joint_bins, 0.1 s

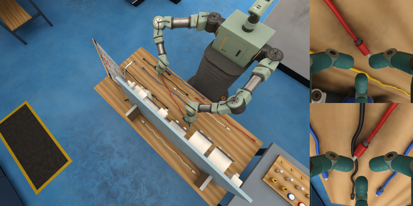R joints 87 57 -125 109 92 -86 110, 393 -403 44, -6 -29 -95, 92 -39 6, 24, tips 0 -20 133, 17 10 133, -17 10 133. L joints 86 8 -125 72 104 -77 76, 575 115 40, 14 26 -95, -96 28 -7, 23, tips 0 20 133, 17 -10 132, -17 -10 133. Torso joints 381. Base. Camera 910 134 1301, -20 -26 -94, -70 72 -5

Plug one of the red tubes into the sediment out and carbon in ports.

125 127 129 126 126 130 128 43 128 128 128 128 128 128 128 128 128 125 127 128 125 126 130 127 42 128 128 128 128 128 128 128 128 128 128 128 128 128
